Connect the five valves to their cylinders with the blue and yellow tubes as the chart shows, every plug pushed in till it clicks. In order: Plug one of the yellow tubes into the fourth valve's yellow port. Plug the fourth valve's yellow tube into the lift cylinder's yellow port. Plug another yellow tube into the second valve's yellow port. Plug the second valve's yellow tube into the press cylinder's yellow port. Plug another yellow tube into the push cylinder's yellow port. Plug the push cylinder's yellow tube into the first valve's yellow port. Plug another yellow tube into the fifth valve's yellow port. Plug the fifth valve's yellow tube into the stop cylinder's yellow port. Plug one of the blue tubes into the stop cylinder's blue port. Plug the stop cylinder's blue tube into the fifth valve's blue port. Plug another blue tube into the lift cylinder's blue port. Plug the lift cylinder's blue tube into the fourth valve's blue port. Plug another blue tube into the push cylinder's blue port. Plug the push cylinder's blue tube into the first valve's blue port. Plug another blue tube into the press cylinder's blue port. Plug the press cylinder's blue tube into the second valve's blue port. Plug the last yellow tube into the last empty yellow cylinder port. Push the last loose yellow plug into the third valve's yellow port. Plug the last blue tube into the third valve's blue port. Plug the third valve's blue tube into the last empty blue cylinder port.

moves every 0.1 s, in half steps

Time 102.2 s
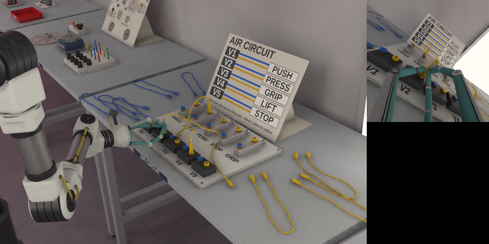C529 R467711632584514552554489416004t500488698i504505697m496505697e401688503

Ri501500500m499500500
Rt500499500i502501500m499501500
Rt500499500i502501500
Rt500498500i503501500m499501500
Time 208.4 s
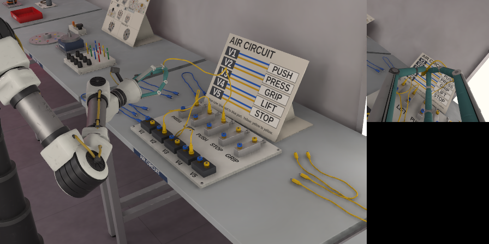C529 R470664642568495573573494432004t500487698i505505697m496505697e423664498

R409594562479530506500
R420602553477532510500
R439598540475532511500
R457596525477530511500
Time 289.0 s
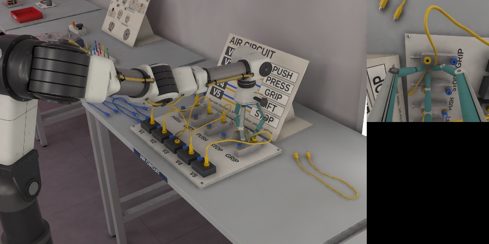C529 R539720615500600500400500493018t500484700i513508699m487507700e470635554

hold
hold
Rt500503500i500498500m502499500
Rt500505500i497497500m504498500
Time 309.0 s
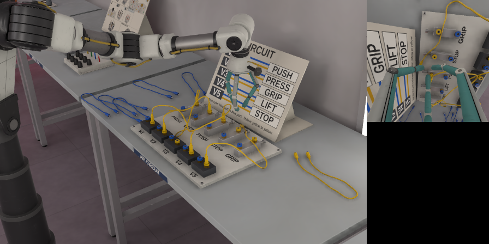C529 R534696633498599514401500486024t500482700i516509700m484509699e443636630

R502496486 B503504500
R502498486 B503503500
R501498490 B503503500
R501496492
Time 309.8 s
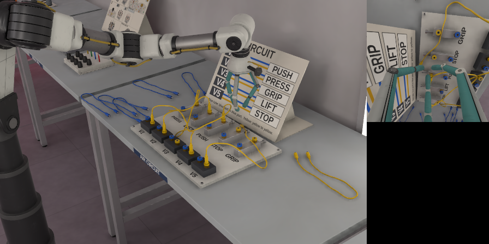C529 R534696633498599514401500486024t500482700i516509700m484509699e443636631

hold
R496496502
R499492510
R504490523
R508492537
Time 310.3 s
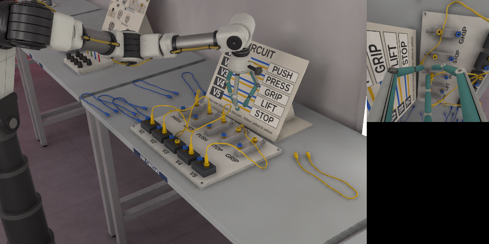C529 R534696634498599514401500486024t500482700i516509700m484509699e444635632

R511500544
R509508543
R506514535500502498500
R502516522
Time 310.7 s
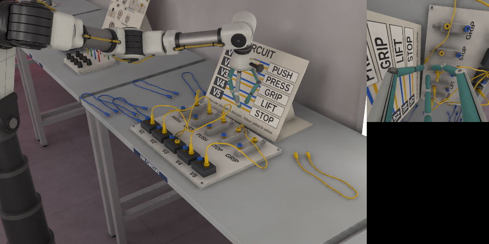C529 R537697641498599514401499486024t500482700i516509700m484509699e445633632

R501512512
hold
R498502502
hold
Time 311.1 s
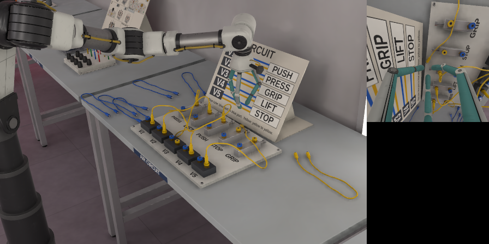C529 R537699643498599514401500487024t500482700i516509700m484509699e445633632

hold
hold
hold
R496510498t500505500i496498500m504497500
R496526498t500508498i491495497m509495497
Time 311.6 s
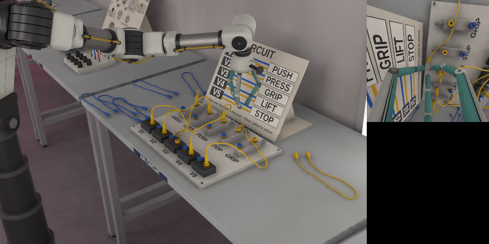C529 R537700643498599514401500487018t500485700i513508700m487508699e445633632

R496546500t500502500i498499500m501499500
R496560500500502500500t500503499i496498499m504498499
R496568500t500511496i487492495m513492495
R496572500t500503499i496498499m503498499
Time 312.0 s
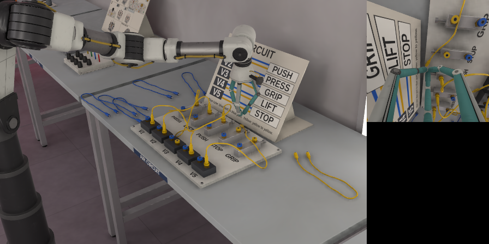C529 R537710643498599514401500487000t500493697i505502697m495502696e445636630

R496568500t500495502i505503502m495503502
R496560500m494504503
R496550500
R496540500
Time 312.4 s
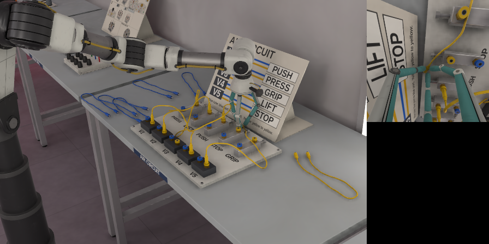C529 R537721643498599514401500487013t500487699i511506699m489506699e445640627

R496528500
R496518500
R496510500t500501500
Ri501500501
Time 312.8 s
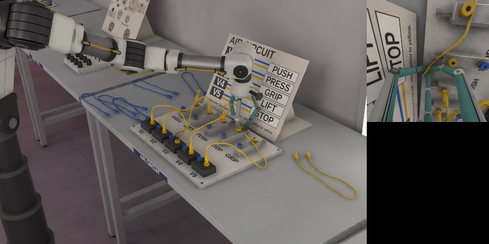C529 R537723643498599514401500488014t500486700i510507699m489507700e446641626

Ri502500501
Rt500506498i497497499m505496498
Rt500516494i484489493m519488492
R496506500t500526489i472482485m531481484
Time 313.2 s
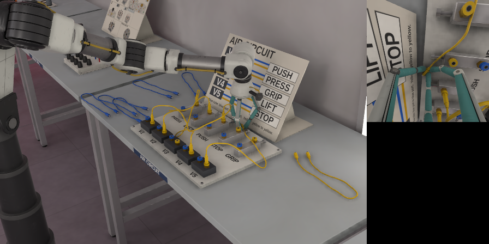C529 R537723643499599514401500488007t500488699i507506698m495506698e446641626

Rt500528488i469480483m531479483
Rm524479485
Ri472479484
hold
hold
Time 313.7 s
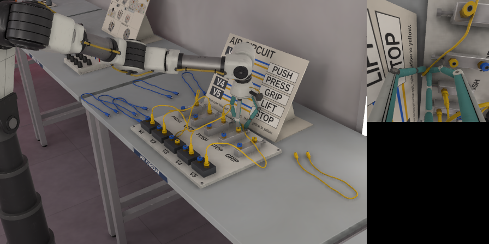C529 R537723643499599514401501488005t500488698i506506697m497506697e446641626

R494492499i473479484m523478485
R494478499
R494460499i473478484m522477485
R496444498t500520492i482483490m513482491e506486505
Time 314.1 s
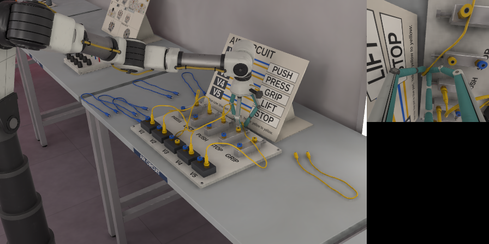C529 R537720643498599514401500487005t500488698i506505697m496506697e445640627

R494442497t500519493i484483491m512482492e508486505
R496446498t500521492m512483492e510486503
R496458498m512483492
R496468500
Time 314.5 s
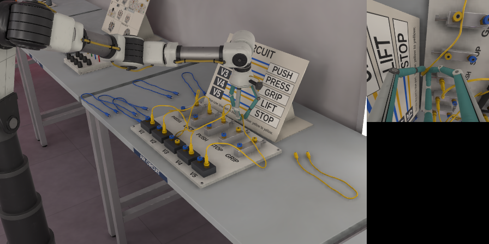C529 R537713643498599514401500488006t500486699i506505697m496505697e444638629

hold
R498488500t501523491i485484491m511483492
hold
hold
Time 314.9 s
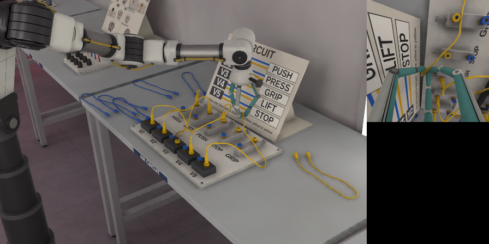C529 R537711643498599514401500488006t500487699i506505697m495505697e444637629

hold
R496490498494496499500t501524491m510482493
R496482500490492497500
R494472499485484494500
R494466501479476492500t501524490i486483491m509482493
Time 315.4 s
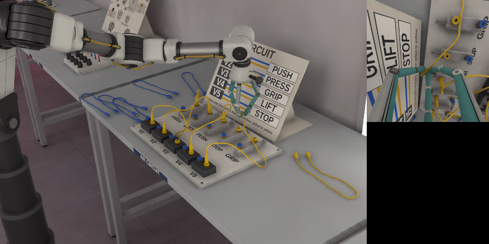C529 R537709643499600510401501484006t500487699i506505697m495505698e444637630

R492460501473470489500t500521493i481488491m519487490
R492458501471466487500
R490458497470464485500
R491460495470464485500
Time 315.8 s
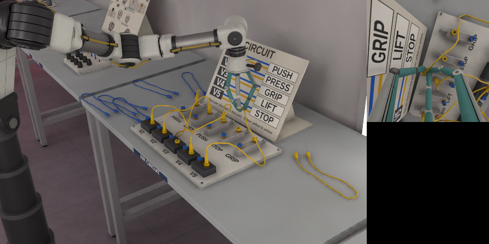C529 R537703642505600495406503466006t500487699i505506697m496506698e440638632

R489462495468464482500
R489464493470462483500
R487468492470462481500
R487470491472462481500
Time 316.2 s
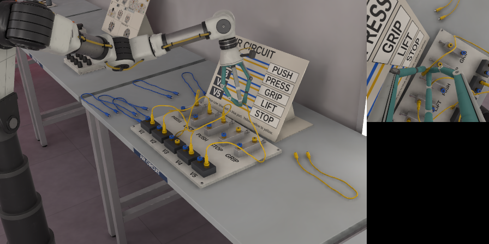C529 R536698640518596480416504446006t500487699i505506697m496506698e433642634

R485474490472462479500
R485476488472462479500e449552484
R485478486472462477500
R485480486475464475500
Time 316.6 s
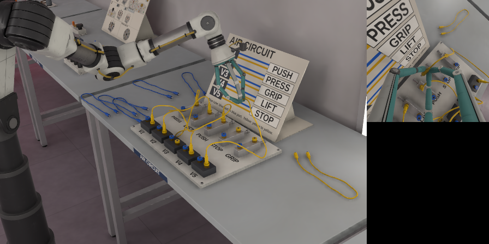C529 R535694638534589471430504429006t500487699i505506697m496506698e423650633

R485482486477462475500
R484484484477462473500
R484488482477462473500
R484490480479462474500
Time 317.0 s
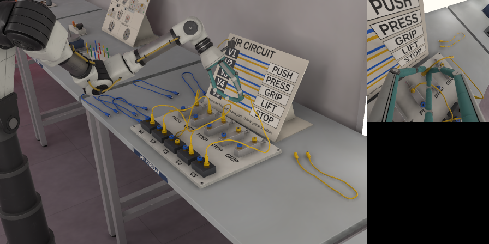C529 R535691635553579469447502415006t500487699i505506697m496506698e412660628

R484490480481462474500
R484492480481462472500
R486494478483462470500e457576401
R486494478483462470500e467578382
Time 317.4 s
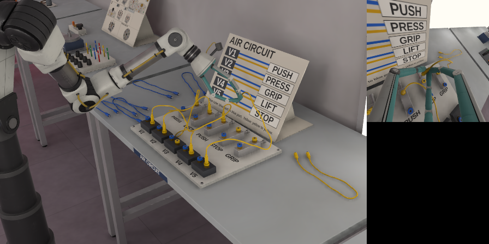C529 R534689633570567475467499406006t500487699i505506697m496506698e402671617

R486496478485460470500
R486498478485460470500t500521492i480485490m520485489
R486500478487460470500t500520492i481486490m518486490
R488500479489460469500
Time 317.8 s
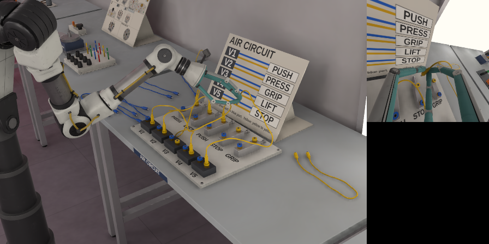C529 R533688630584552487488494401006t500487699i505506697m496506698e396682597

R489500477489460469500
R490502477491460469500t500521492i480485490m520485489
R490502479491460469500t500524490i477483487m523483486
R490504479493458469500t500520493i481486491m518486490
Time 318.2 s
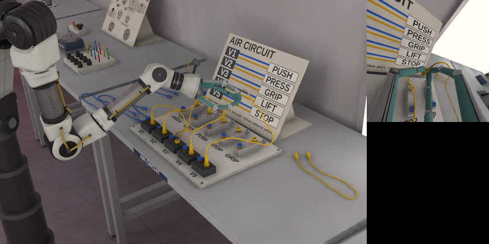C529 R533688628593537504509489401006t500487699i505506697m496506697e393687575

R490504479496458467500
R492504479497458470500t500521492i480485489m520485489e529490328
R494506481497460470500t500524490i476483487m523483487e543478332
R494514483497464473500t500527489i473482485m526481485e549470346
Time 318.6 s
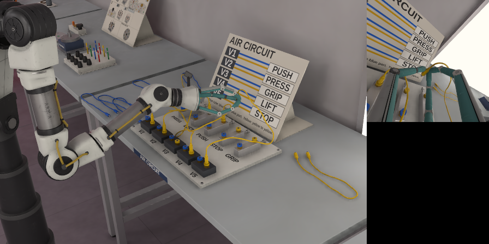C529 R532687626595520525529483406006t500487699i505506697m496506697e395687548

R493540489498474482500t500525490i475483486m524483486e540472390
R494562495t500520493i482486491m518486491e523482438
R496572500e506494483
R496566500m518486490
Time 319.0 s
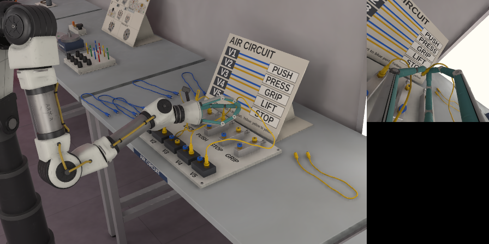C529 R532695625593513535537479410006t500487699i505506697m496506698e399684535

R496552500
R496538500
R498522500
hold
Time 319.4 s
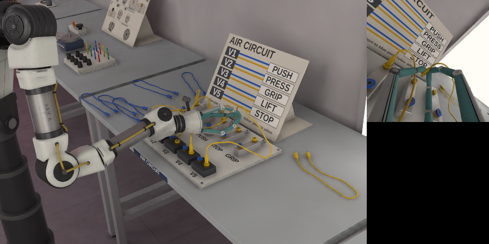C529 R531703625593513535538479410006t500487699i505506697m496506697e397685537

hold
hold
hold
hold
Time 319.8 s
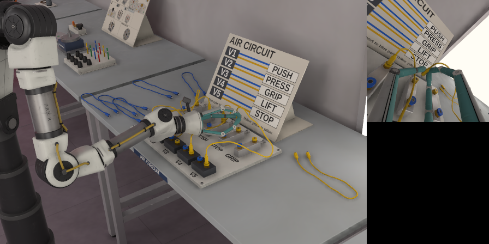C529 R531704625593513535538479410006t500487699i505506697m496506697e397685538

hold
R498496502
hold
hold
R498500500502500500500
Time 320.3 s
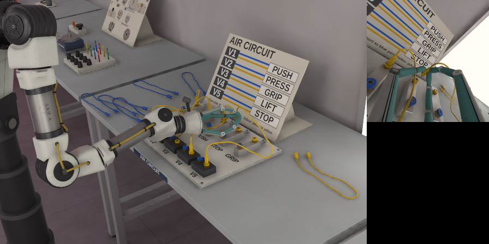C529 R532703625593513535538479410006t500487699i505506697m496506697e397685538

R496504500504500502500
R494508499504500504500
R492510501505498507500
R492510501
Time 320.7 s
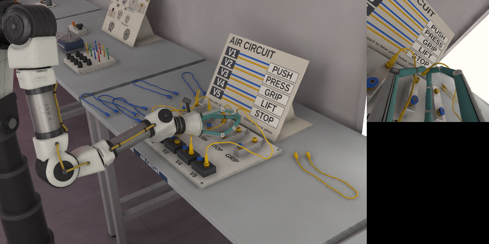C529 R531705625592515536538482409006t500487699i505506697m496506697e397684537

R494510501504498504500
R498508502e517496490
R504506500502500502500e523496489
R508506501e523496492
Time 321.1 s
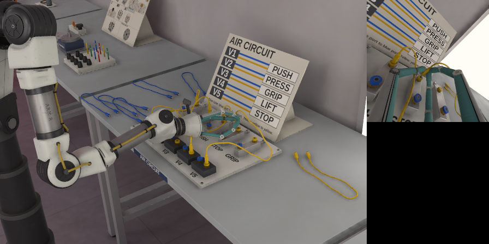C529 R531707626592516537539484409006t500487699i505506697m496506697e399684536

R508506499
R504506500
R498504500
R496504500
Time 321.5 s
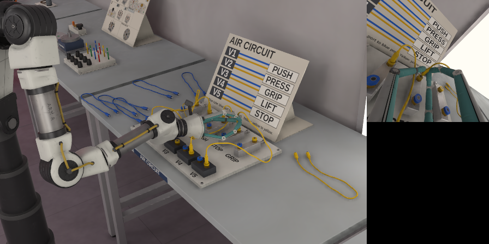C529 R532708626592516537539485409006t500487699i505506697m496506697e400684536

R494508499
R496510500
R496512500t500523491i477484488m521484488
R498514500t500526489i474482485m524482485
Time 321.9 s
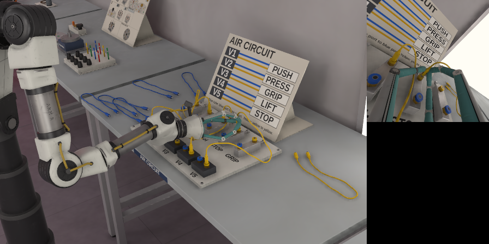C529 R532709626592516537539485409006t500488699i506506698m497506697e400684536

R496516500t500529488i470480483m527480483
R496516498
R496516496t500528488
R499516494m526480484
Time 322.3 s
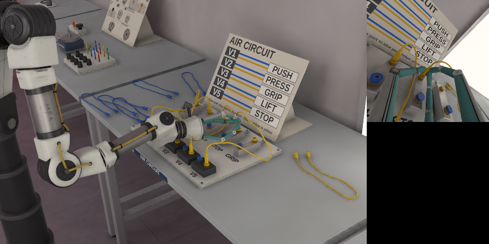C529 R531710626592515537539485409006t500488698i506506698m498506697e399684537

R501518494
hold
R502518496
R500518498
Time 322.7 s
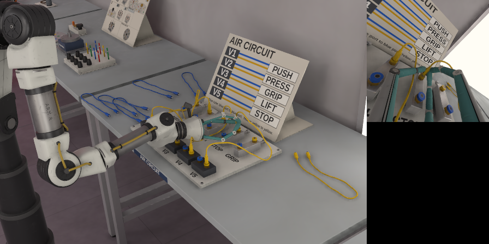C529 R531710626592515537539485409005t500488698i506506698m499506696e399684537

R498518498
R499518494
hold
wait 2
R499510494
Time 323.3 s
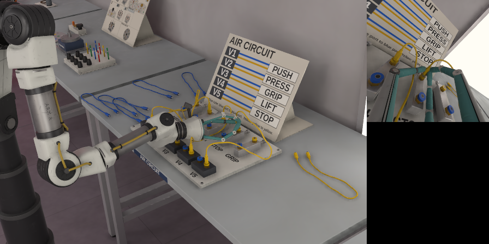C529 R531710627592515537539485409006t500488698i507506698m500506696e399685538

R499500494
R499496494
R499492494
hold
